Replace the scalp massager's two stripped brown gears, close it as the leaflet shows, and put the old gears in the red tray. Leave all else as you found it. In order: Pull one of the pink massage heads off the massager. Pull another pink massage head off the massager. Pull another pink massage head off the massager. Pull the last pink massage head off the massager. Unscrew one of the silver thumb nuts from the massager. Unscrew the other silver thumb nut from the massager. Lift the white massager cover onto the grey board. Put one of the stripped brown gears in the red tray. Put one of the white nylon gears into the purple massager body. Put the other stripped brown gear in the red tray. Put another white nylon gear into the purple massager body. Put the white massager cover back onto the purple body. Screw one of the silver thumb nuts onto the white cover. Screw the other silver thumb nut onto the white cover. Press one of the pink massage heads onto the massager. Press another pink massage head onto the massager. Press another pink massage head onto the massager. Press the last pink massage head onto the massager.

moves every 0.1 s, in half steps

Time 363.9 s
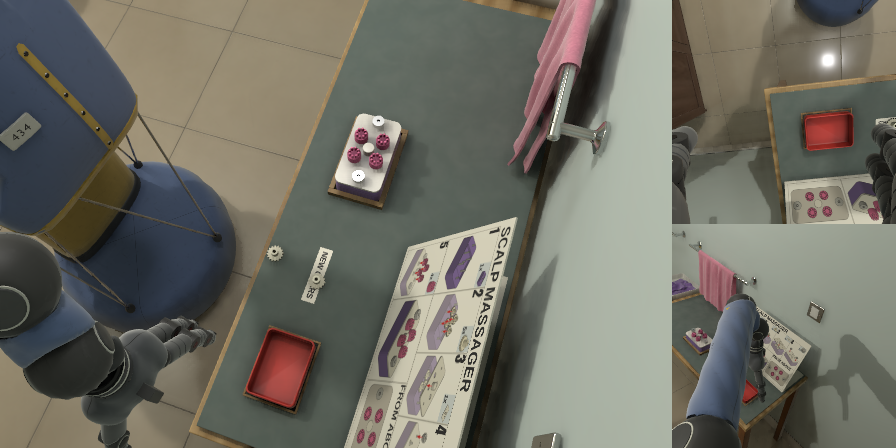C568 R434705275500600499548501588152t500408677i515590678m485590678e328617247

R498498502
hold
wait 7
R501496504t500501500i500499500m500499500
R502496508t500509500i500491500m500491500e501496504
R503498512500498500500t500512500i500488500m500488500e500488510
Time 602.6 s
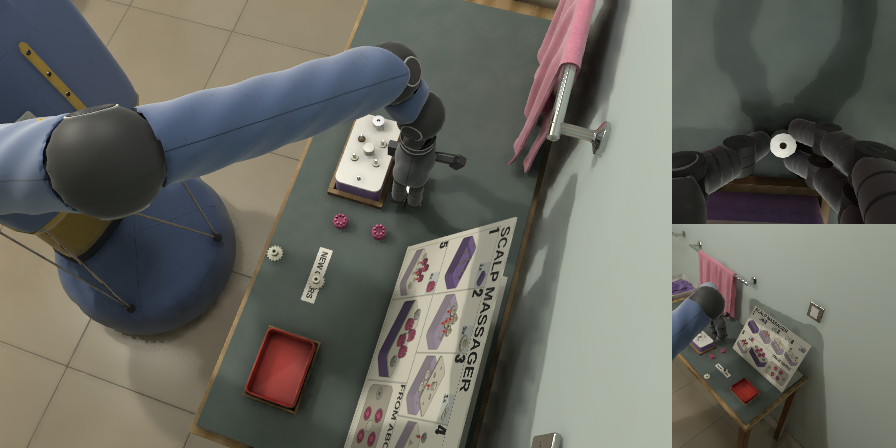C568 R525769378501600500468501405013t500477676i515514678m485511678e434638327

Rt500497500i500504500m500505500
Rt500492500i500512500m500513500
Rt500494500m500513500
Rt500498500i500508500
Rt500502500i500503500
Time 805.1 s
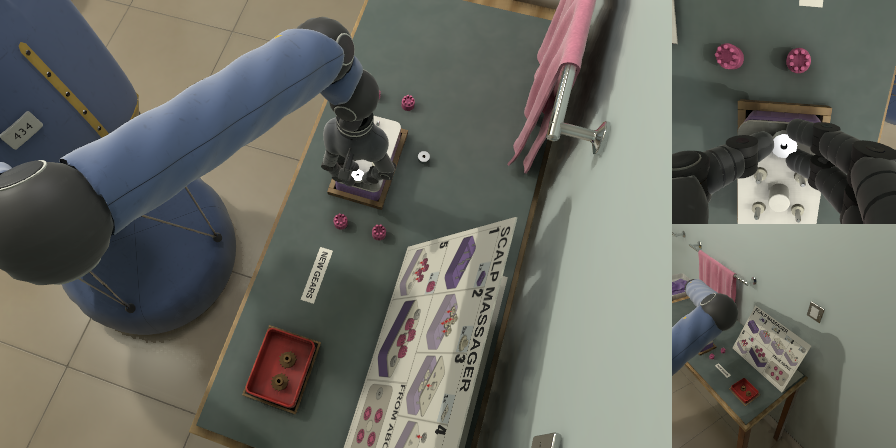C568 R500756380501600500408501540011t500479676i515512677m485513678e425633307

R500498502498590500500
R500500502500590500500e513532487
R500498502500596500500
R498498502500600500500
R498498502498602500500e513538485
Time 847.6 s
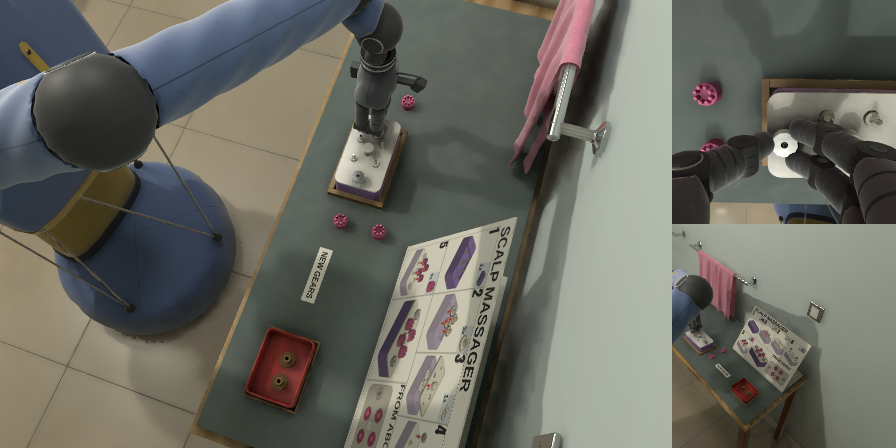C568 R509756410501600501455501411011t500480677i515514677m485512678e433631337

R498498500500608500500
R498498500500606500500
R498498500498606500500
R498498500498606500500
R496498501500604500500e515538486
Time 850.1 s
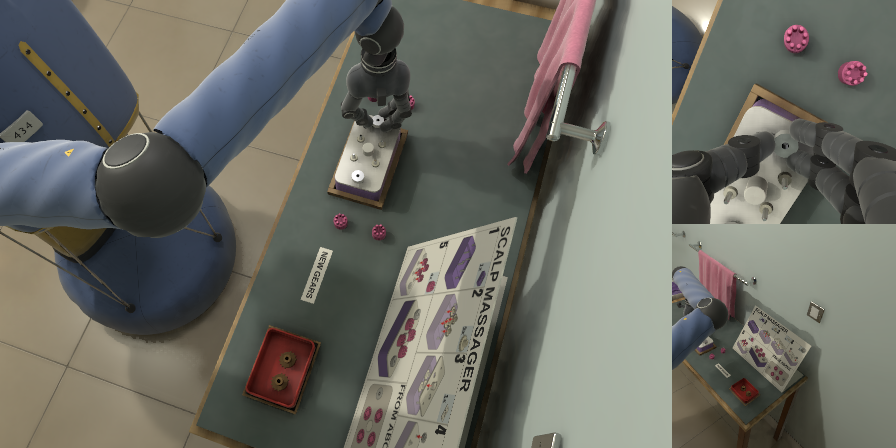C568 R509757409499600500599501511011t500481676i515514678m485513678e441653327

hold
Rt500507497i500495498m500493497
Rt500503499i500498499m500497499
Rt500499500i500501500m500501500
Rt500498500i500502500m500502500
Rt500497500i500503500m500503500
Rt500496500i500504500m500504500
Rt500494500i500509500m500510500
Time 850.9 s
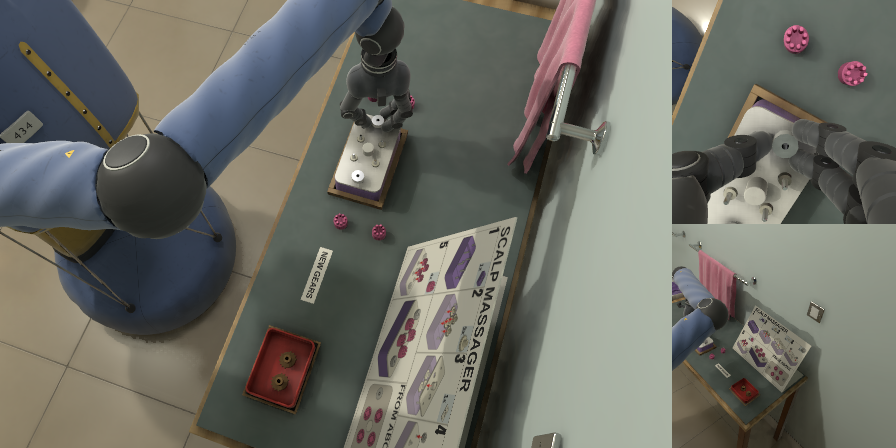C568 R510757409499600500599501511018t500477677i515517678m485516678e441653327

Rt500497500i500507500
Rm500506500
hold
hold
R498498500500486500500e493480508
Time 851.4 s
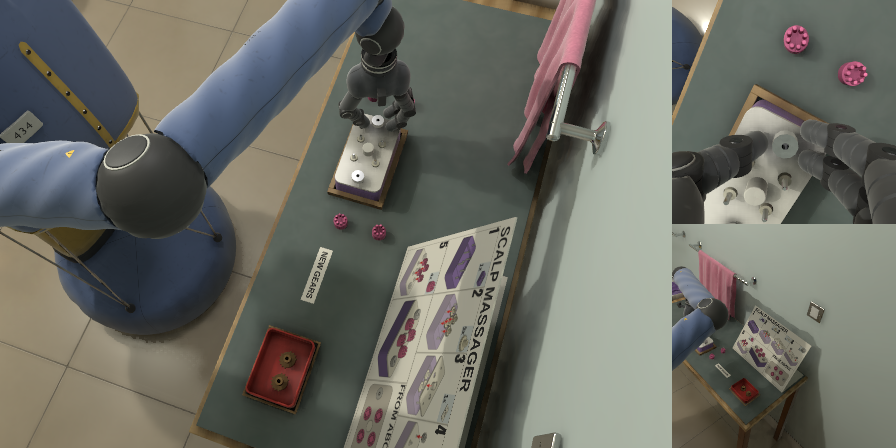C568 R510757409499600500599501512028t500474677i515524678m485525678e441653327

R498498500500464500500
R498496502500436498500e489468515
R498496502500412500500
R500496500500402500500
R500496500500398500500e488464519
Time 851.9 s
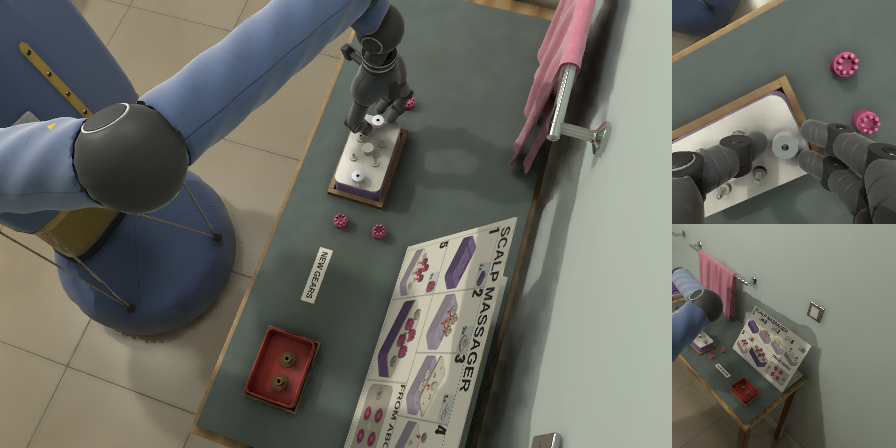C568 R510757409499600499568501573028t500474677i515524678m485524678e438644331

R500498500500398500500
R498498502500396500500e485460524
R498498502502394500500
R498496500502392500500e481460527
R498496500500392500500
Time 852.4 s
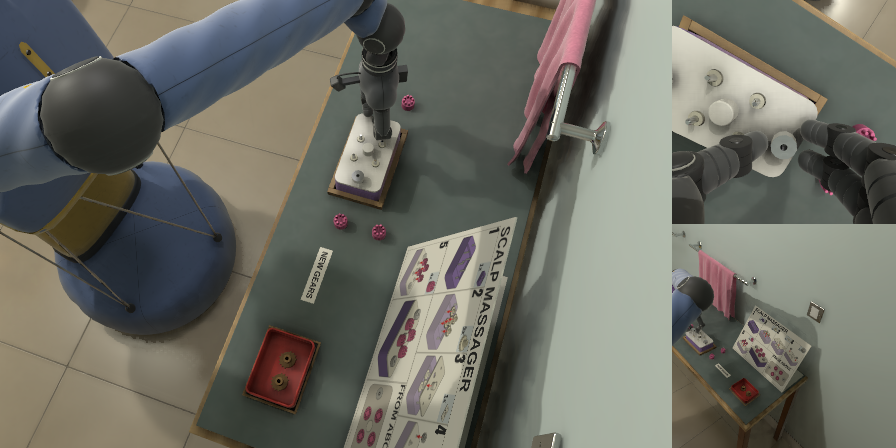C568 R510757410500600499478501597028t500474677i515524678m485525678e434633337

R498496500500394498500
R498496500500394500500e480460531
R498498498500394500500
R498498500500394500500e480462537
R498498500502394500500
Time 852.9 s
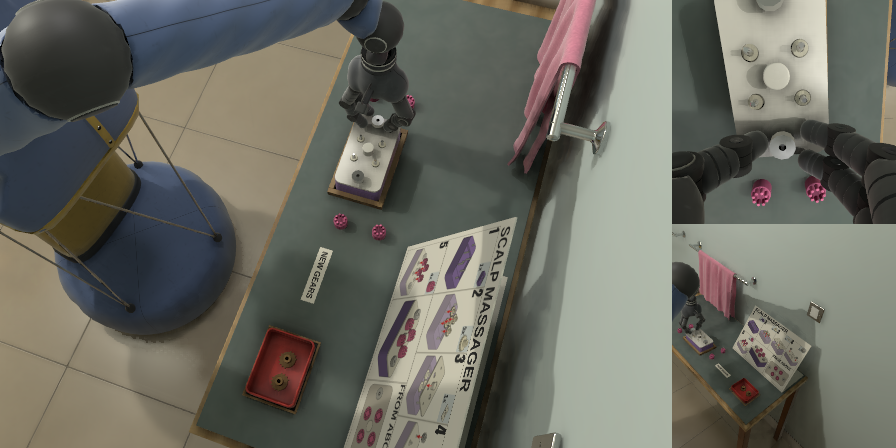C568 R510757410500600499407501536028t500474677i515524678m485525678e428622347

R498496500502398500500
R498496500500406500500
R498496500500412498500e497496507
R498496500502416500500e502506491
R500498500502416500500e504508491
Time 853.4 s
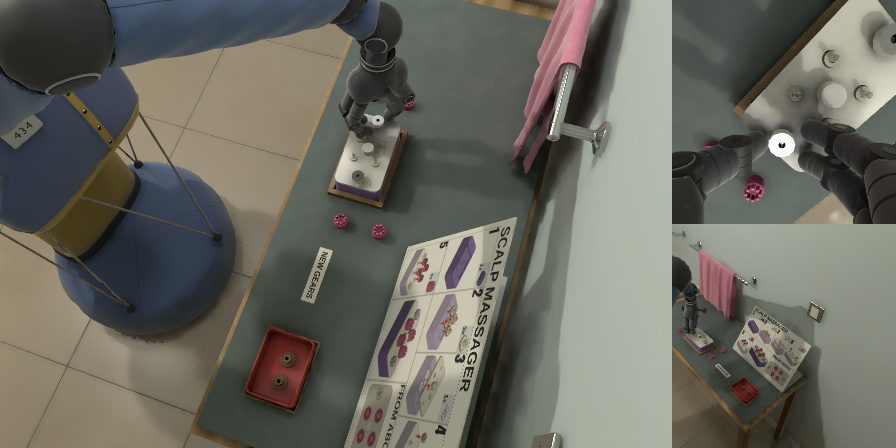C568 R509756410500600500411500455028t500474677i515524678m485525678e425617352

R500496500500414500500e499500504
R498496502500414500500e501500504
R498498502500416500500e503502497
R498498500500416500500e503502497
R498498498500414500500e503506495
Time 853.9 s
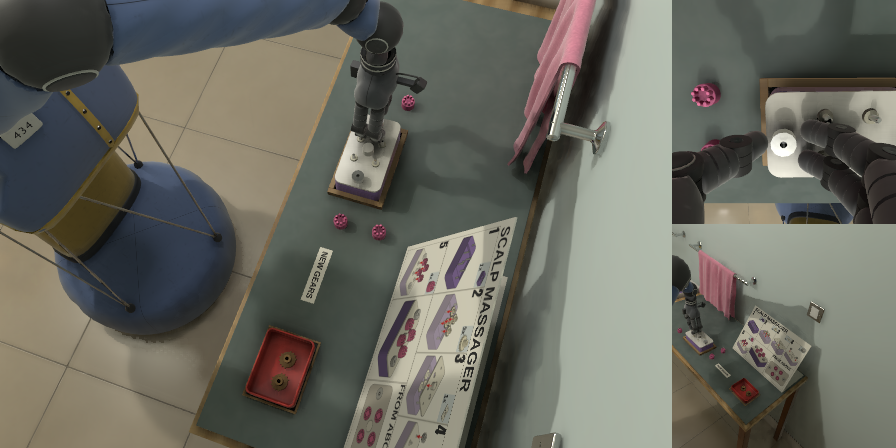C568 R509756410500600501469501405028t500474677i515524678m485525678e425616353

R498498500500414500500e502504498
R498498500500416500500e502504498
R498496502500416500500e503504495
R498498500500414500500e502504498
R498498500500414500500e503504495
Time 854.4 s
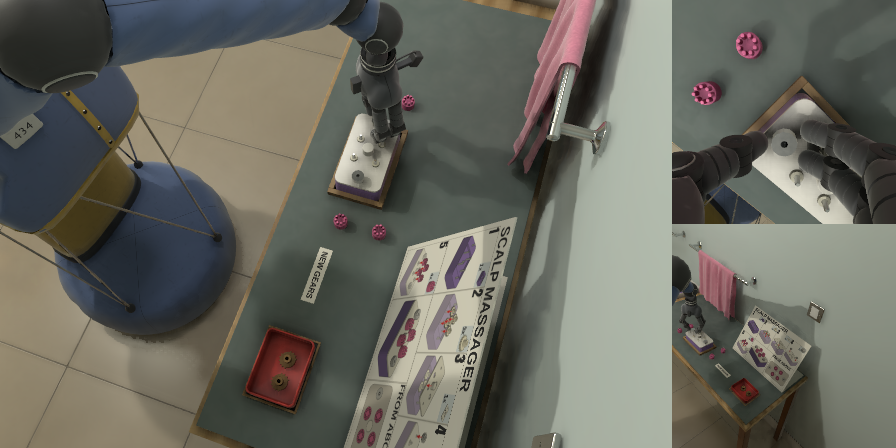C568 R509756409500600501546501411028t500474677i515524678m485525678e425616352

R498498500500422500500e507508492
R498496500500436500500e508510488
R500498500500456500500
R498498500500478500500
hold
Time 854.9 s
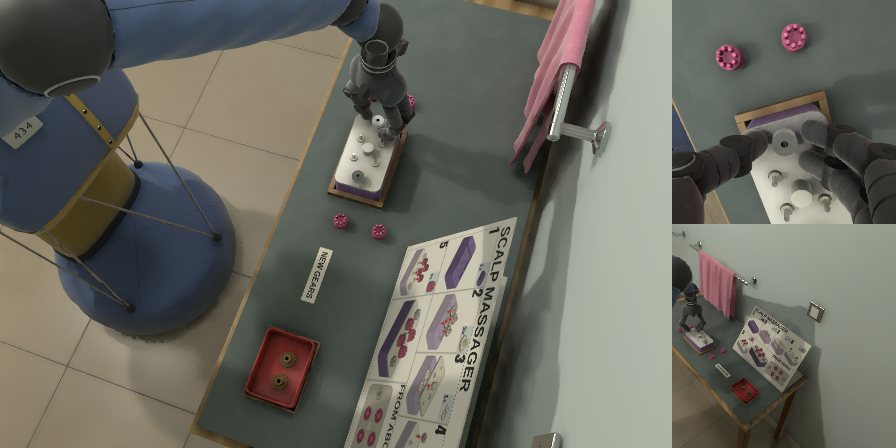C568 R509756409499600501579501438028t500474677i515524678m485525678e425617352

R498496502
hold
Rt500505500i500496500m500495500
hold
Rt500505500m500495500
R500496500t500505500i500496500m500495500
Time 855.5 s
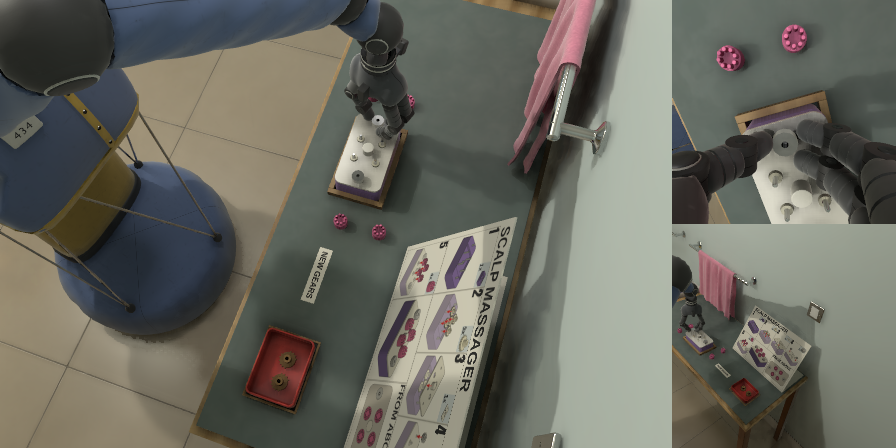C568 R509756409499600501578501438019t500479677i515520678m485520678e425617352

Rt500505500i500496500m500495500
Rt500500499i500496500m500495500
Rt500499499i500496500m500495500
Ri500496500m500495500
Ri500496500m500495500
Rt500502499i500500499m500499499
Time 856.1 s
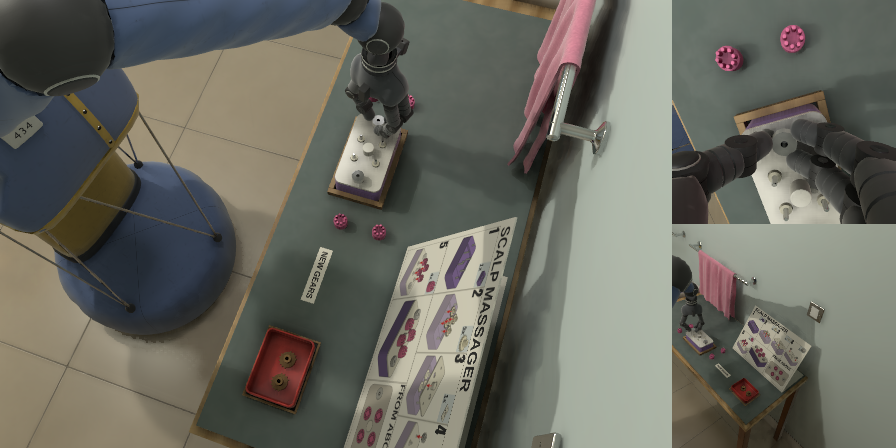C568 R510756409499600501578501438014t500478677i515515678m485513679e425617352

R497498503500512500500t500506498i500498499m500497498
R497498503500534500500t500509497i500496498m500495497
R498498500500560500500i500494498m500493497
R498498500500586500500
R498498500500600500500
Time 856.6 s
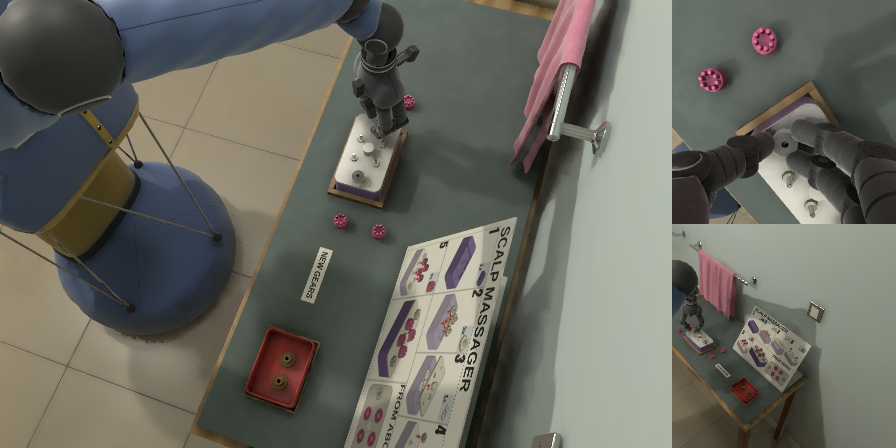C568 R509756410499600501547501412011t500480676i515515677m485513678e427621346

R498498500500606500500
R498498500498606500500
R498498500498606500500
R498498500500608500500
R498498500500608500500
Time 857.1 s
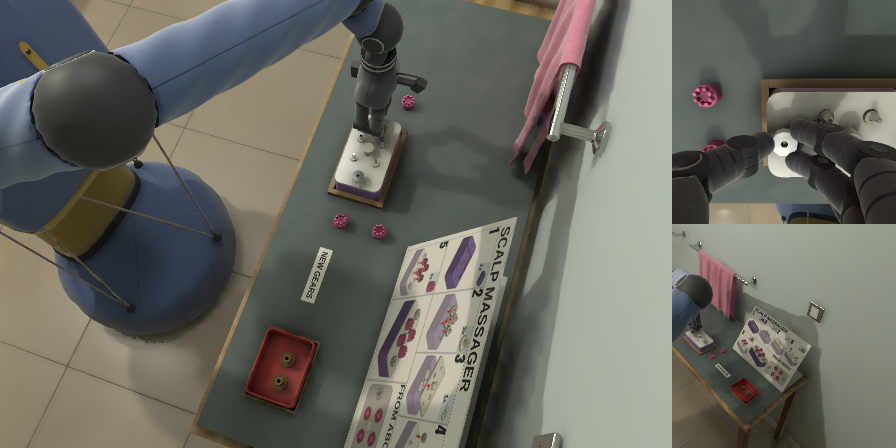C568 R510756410500600501462501407011t500480676i515514677m485512677e433632336

R498498500498606500500
R498498500498606500500
R498498500498608500500e517542484
R498498500500608500500
R498498500500606500500
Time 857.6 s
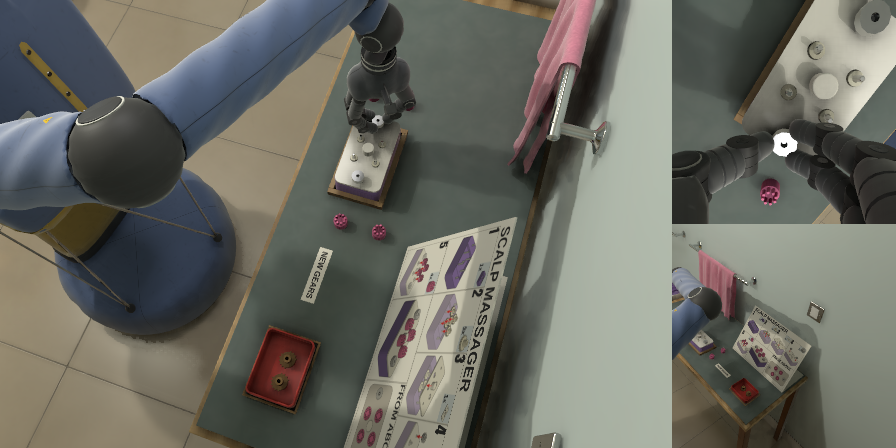C568 R510756410501600500400501490011t500480676i515514677m485512677e438643331

R498500500500604500500
R496498501498602500500e513536493
R496498501498600502500
R498498500500600502500
R498498500500602500500e512534491
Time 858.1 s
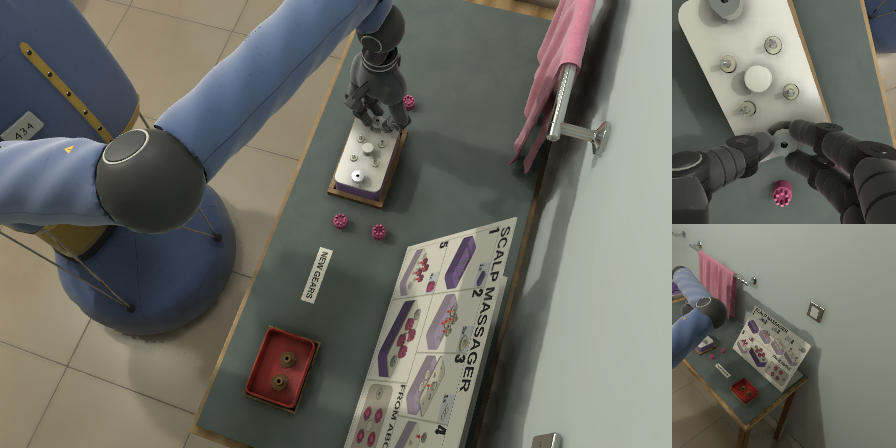C568 R510756410500600500433500575011t500480676i515514677m485512677e441653327

R496498501500600500500
R498498500498594500500e508522498
R498500500500592500500e501500504
R497498503500590500500
R496498501500588500500e503514497
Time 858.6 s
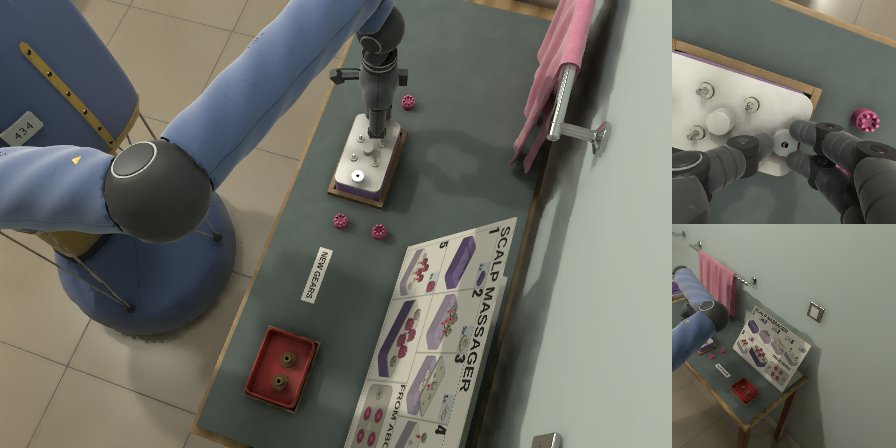C568 R510756409500600499515501599011t500480676i515514677m485512677e442657326

R498500500500588500500e500498502
R498498502500588500500e498496502
R497498503500590500500
R498498502500590500500e502504500
R498498502500588500500e498492502
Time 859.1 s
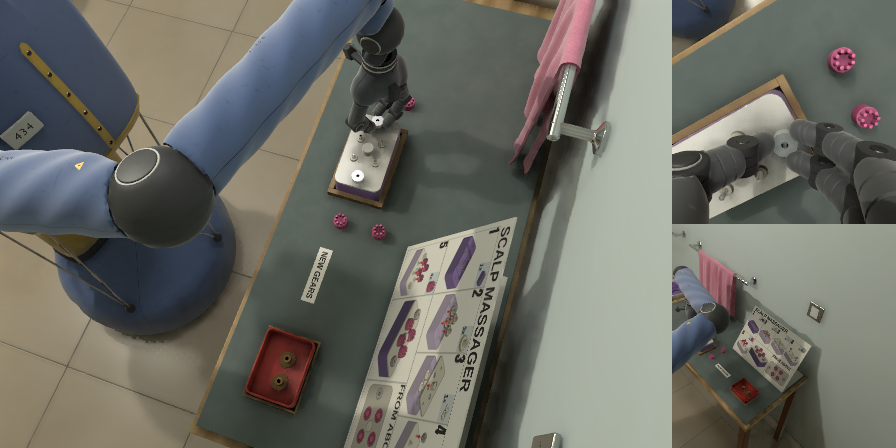C568 R510756409499600500582501557011t500480676i515514677m485512677e442657326

R498498502500580500500e497488503
R498498502502566500500e493480506
R498498502500542500500e493474508
R498498502500518500500
hold
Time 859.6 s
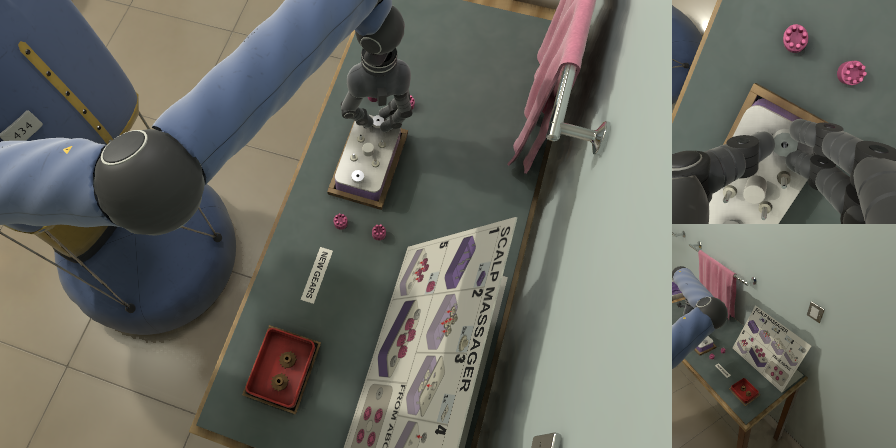C568 R510756409499600500599501511011t500480676i515514677m485513677e441652327

hold
Rm500495499
Rt500504499i500498499m500498499
Rt500499500i500501500m500500499
Rt500498500i500502500m500502500
Rt500497500i500503500m500503500
Rt500496500i500504500m500504500
Rt500495500i500507500m500510500
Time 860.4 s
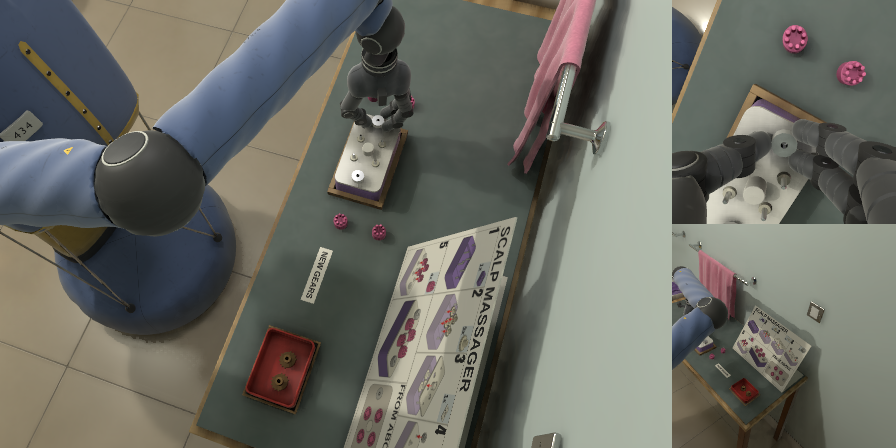C568 R510756409499600500599501511018t500476676i515517677m485516677e441652327

Rt500497500i500507500
Rt500499500i500505501
Rt500501500i500503501
hold
R498498500500486500500e493484508
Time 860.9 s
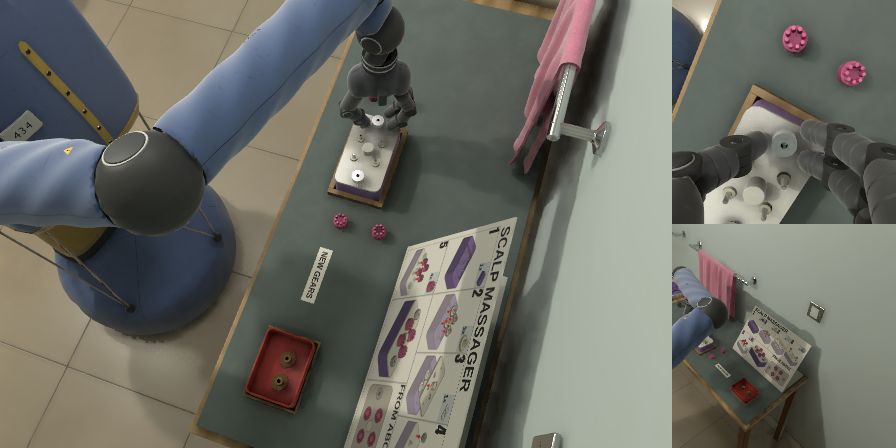C568 R510756409499600500599501511028t500474676i515524678m485524678e441652327

R498498500500466500500
R498496500500440500500e491470514
R498496502500416500500
R498498500500402498500
R498500500500396500500e486464519
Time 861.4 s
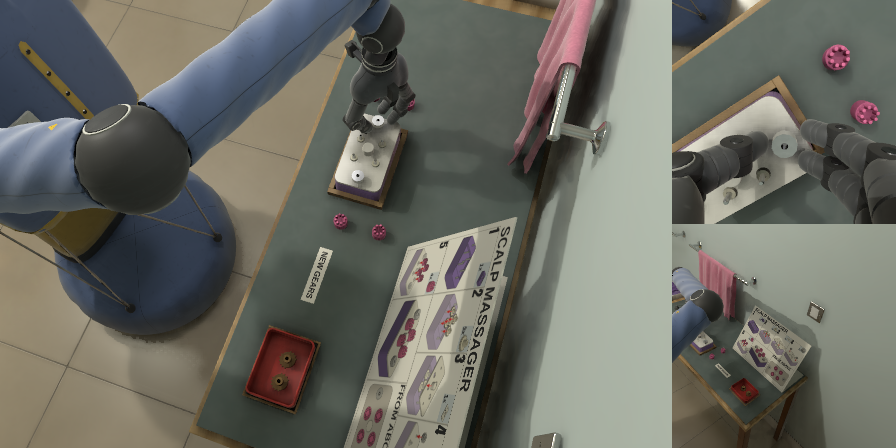C568 R510756409499600499581501558028t500474676i515524678m485524678e438644331

R500496500500394500500
R498496502500394500500
R498496500500392500500e483460526
R498496500500392500500
R498496500500394500500e480460531
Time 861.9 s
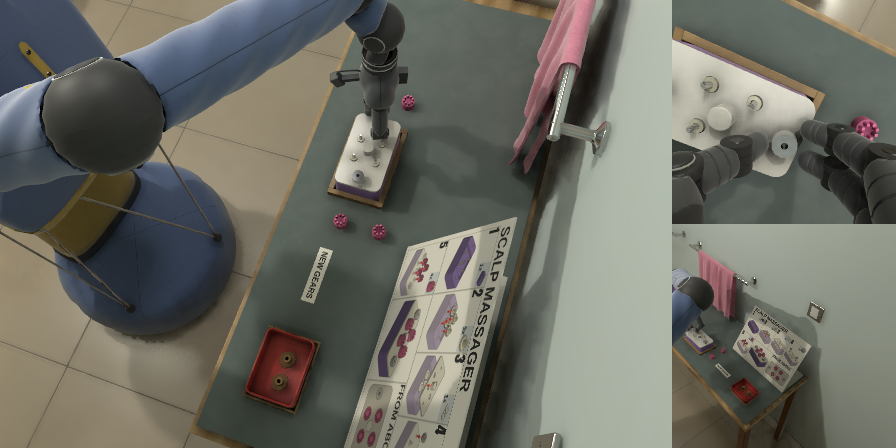C568 R510756410500600499487501599028t500474676i515524678m485524678e434632338

R498498500502394500500
R500496500502394500500e481462533
R498496500500394500500
R498496502500394500500
R498498502502394500500e480468537
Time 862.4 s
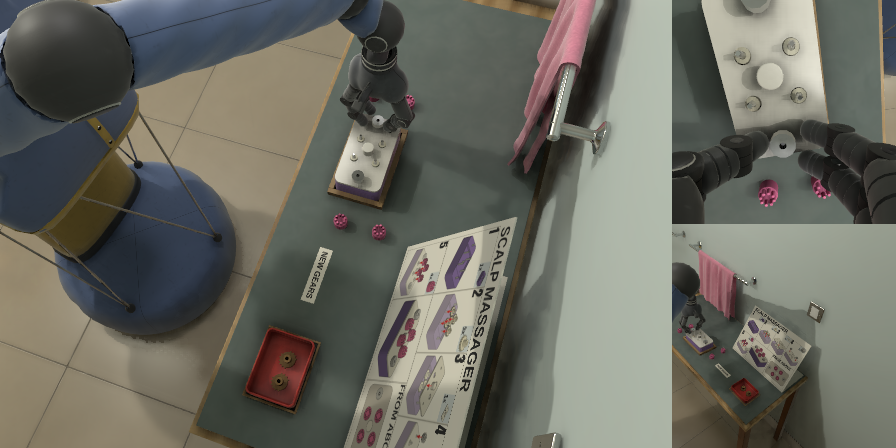C568 R510756410500600499411501545028t500474676i515524678m485524678e428621348

R498498500502398500500
R498496498500406498500e491488514
R498496498500412498500e502500498
R498498500502416500500e506508490
R500498500500416500500e502500500
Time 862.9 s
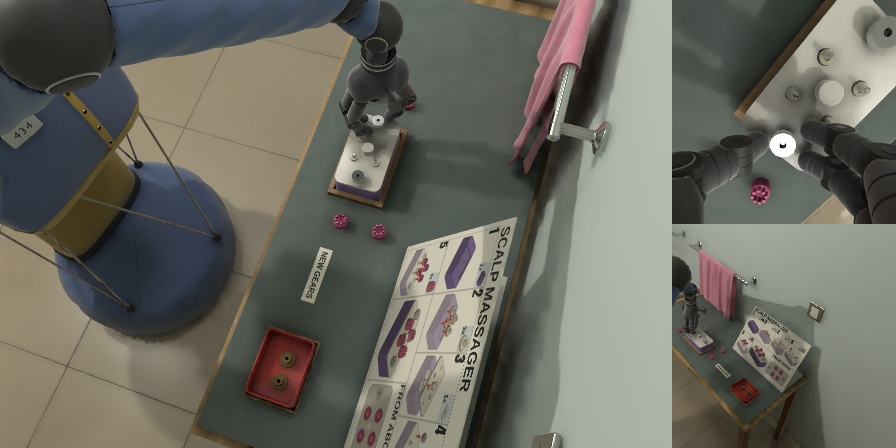C568 R510756410501600500408501461028t500474676i515524678m485524678e425617352

R498496500500416500500e500502502
R498494502500414500500e499498504
R498498500500414500500e503504497
R498498500500416500500e503504497
R498498500500416500500e503506497
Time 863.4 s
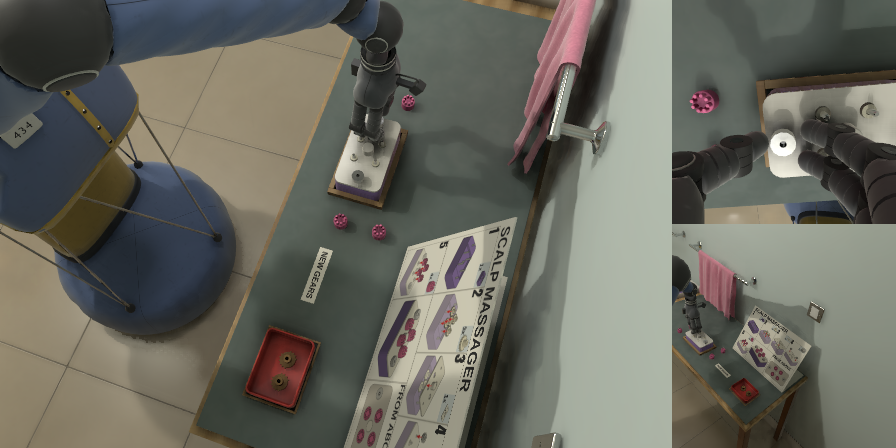C568 R509756410500600500462501408028t500474676i515524678m485524678e425616353

R498496500500414500500e503506495
R498496500500414500500e502502498
R498498500500414500500e503504497
R498498502500416500500e504504499
R498498502500416500500e504504499
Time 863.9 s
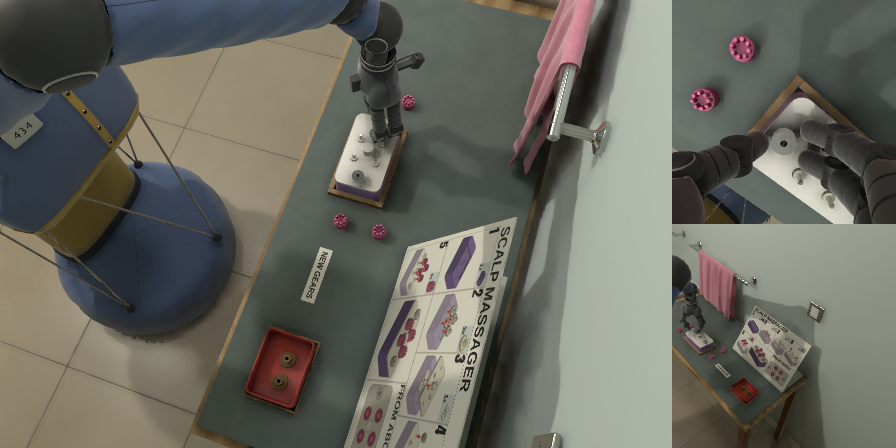C568 R509756410500600501539501408028t500474676i515524678m485524678e425616352

R498498500500422500500e502504500
R498498500500434500500e503508495
R498498500500456500500
R498498500500480500500
hold
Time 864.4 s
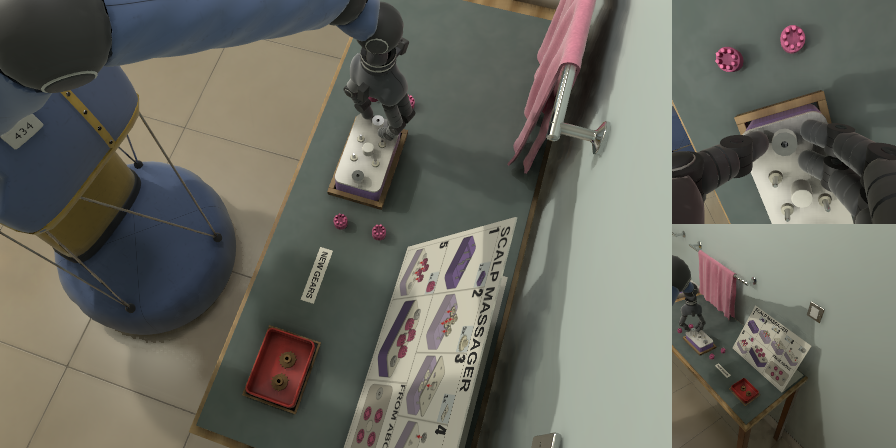C568 R509756409499600500578501437028t500474676i515524678m485524678e424616353

R498498500
hold
Rt500504500i500495500m500496500
hold
R500498500t500504500i500495500
Rt500504500i500495500m500496500
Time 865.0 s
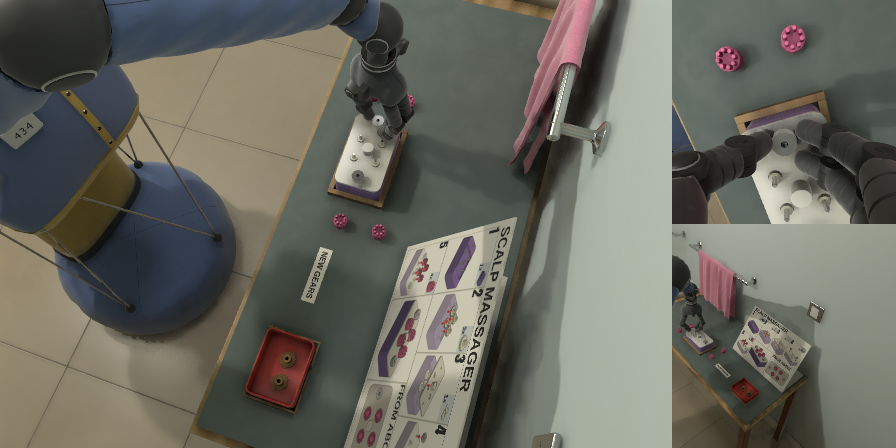C568 R509756409499600500578501437020t500478676i515520678m485521678e424616353

Rt500499500i500495500
Rt500499500i500495500m500496501
Ri500495500m500496501
Ri500495500m500495500
Ri500499500m500494500
